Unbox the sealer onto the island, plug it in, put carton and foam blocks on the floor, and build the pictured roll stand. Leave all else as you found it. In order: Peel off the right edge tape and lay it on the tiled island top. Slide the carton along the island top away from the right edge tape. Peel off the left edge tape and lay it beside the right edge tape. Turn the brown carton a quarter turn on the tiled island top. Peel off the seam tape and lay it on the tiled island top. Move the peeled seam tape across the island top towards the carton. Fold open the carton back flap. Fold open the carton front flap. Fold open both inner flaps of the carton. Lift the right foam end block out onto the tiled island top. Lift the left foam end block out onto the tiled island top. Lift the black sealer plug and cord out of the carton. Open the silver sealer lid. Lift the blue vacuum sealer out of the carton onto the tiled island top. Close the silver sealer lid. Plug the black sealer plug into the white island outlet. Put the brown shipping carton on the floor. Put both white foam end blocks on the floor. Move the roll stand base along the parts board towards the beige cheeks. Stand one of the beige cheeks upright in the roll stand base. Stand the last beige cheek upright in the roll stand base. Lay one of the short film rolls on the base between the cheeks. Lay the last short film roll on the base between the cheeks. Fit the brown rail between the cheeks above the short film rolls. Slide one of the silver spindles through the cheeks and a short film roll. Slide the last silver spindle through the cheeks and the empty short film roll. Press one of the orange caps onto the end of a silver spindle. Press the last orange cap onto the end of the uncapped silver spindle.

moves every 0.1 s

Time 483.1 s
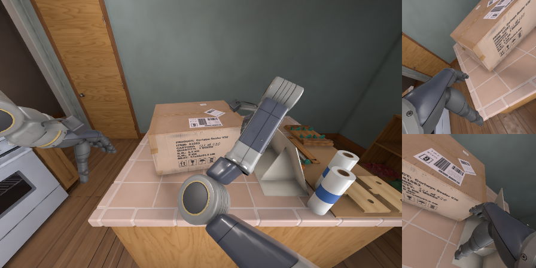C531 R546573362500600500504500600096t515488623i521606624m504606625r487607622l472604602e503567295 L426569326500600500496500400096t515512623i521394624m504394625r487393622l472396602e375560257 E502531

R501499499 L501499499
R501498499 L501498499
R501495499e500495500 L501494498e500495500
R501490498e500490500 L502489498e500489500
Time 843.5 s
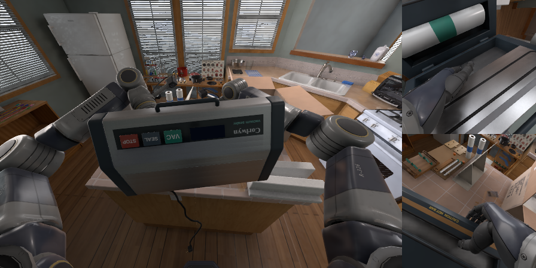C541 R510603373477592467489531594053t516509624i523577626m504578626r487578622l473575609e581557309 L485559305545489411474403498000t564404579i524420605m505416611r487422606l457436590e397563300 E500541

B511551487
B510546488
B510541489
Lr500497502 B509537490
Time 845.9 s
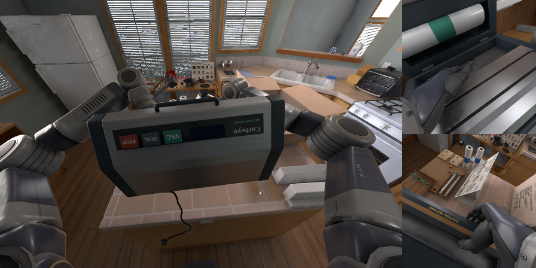C541 R510603373476592467488531594053t516509624i523577626m504578626r487578622l473575609e582557310 L485558305545490411474403498000t564404579i523419604m505416611r487422606l457436590e398563300 E500541

hold
hold
Lr499498502
hold
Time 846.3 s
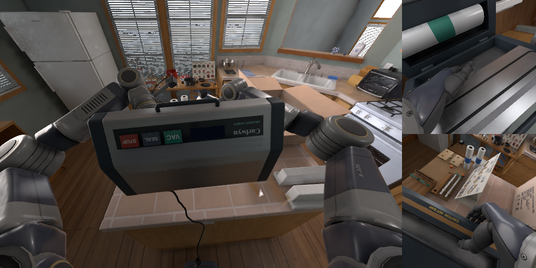C542 R510604372477592467489531594053t516509624i523577626m504578626r487578622l473575609e584557307 L485559305545489411474404499000t564404579i523419604m505416611r487421606l457436590e400563297 E500541

R504497493501500500500 L504498492501500500500
hold
Ll505512494
R499475503 Li501503500
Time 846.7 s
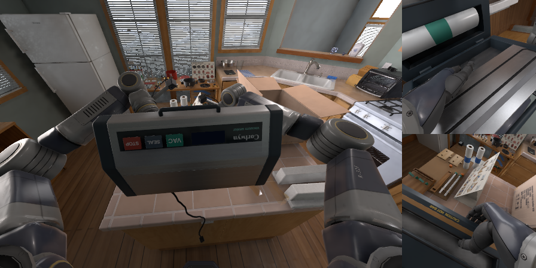C541 R510607372477592469489529595053t516510624i523578626m504578626r487578622l473575609e584559309 L485561306544489411470405497000t564404579i522417605m505416611r486420606l456437590e399565298 E500541

Lr500500501
R500483498498500501500 L500494493i501503500
R502493496e491504504 L502500492i500503500r500499501e504500504
R503501496e491511504 L502509492r500499501l506511494e504507505
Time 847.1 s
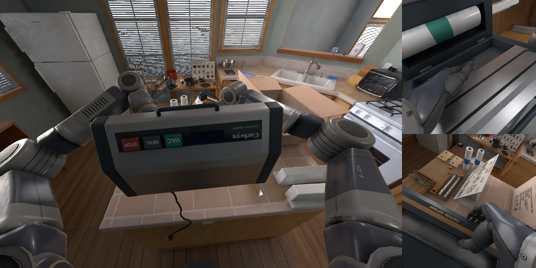C541 R510605373477593470489528595053t516510624i523578626m504579626r487578622l473575609e585558308 L485561305545488411470405498000t564404579i523419605m505416611r487421606l456437590e399566297 E500541

R503509497e490517504 L502516494e505514504
R501513499e490520504 L501519496499500504500e505517504
R501512499e490520504 L500518496r500499501e505516504
R501510498e491519504 L500517495e504515504
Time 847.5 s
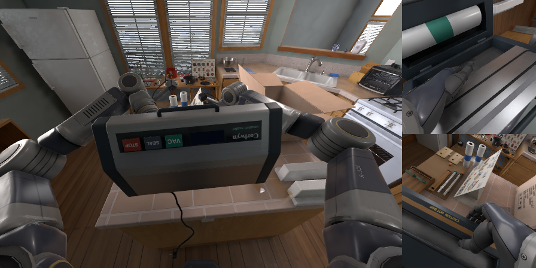C541 R510606373477593470489528595053t516510624i523578626m504579626r487578622l473575609e584559308 L485561306545488411471404498000t564404579i523420605m505416611r487421606l456437590e399567298 E500541

R501508497e491517504 L500514493l506510495e504513504
R502505496e491515504 L501511493e505510505
R502505496e491515504 L501511493e505510505
R502504497e490514504 L501510494r499500500e505508505
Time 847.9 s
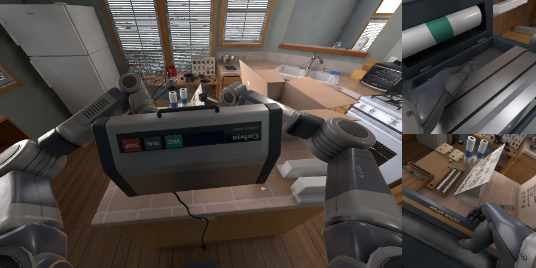C541 R510606373477593470489528595053t516510624i523578626m504579626r487578622l473575609e585558308 L485562306545488411471404498000t564404579i523420605m505416611r487421606l456437590e399566298 E500541

R502506498e490516504 L501512495e505510504
R502506498e490517504 L501512495e505511505
R501501498e490513504 L501507495e505508505
hold
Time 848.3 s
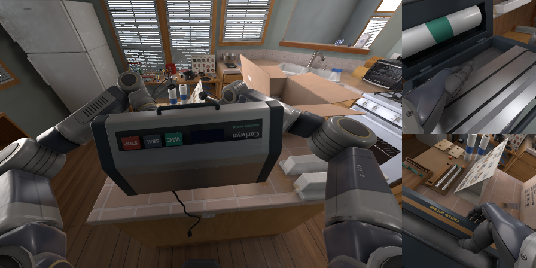C542 R510604373477592470489528595053t516510624i523578626m504579626r487578622l473575609e584557308 L485560306545488411471404498000t564404579i523420605m505416611r486422606l456437590e399565298 E500541

Li500502499l506509496
hold
R502489496496500500500
hold
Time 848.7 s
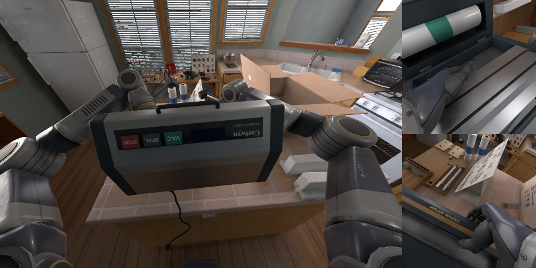C541 R510603373477592470489528595053t516510624i523578626m504579626r487578622l473576609e584556309 L485559306545488411471404498000t564404579i523420605m505416611r486422606l456437590e399564298 E500541

hold
R501497498 L500504495r500499501
R501505497 L500513494i500501500
R502514496 L499521495
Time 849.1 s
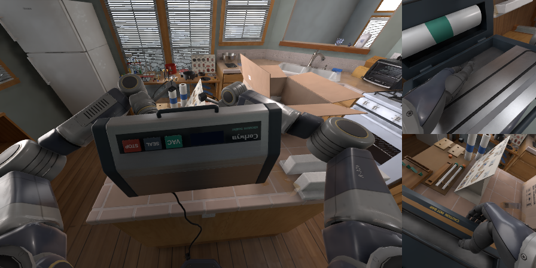C541 R510607373477592470489528595053t516510624i523578626m504579626r487579622l473576609e584558308 L485563305545488411471404498000t564404579i523420604m505416611r487422606l456437590e399567298 E500541

R502519496 L499527495l506508496
R502522496e495517502 L500530495e501511499
R501522497e494516502 L500530495r501499501e501508499
R501522497e492515502 L500530495i500501500
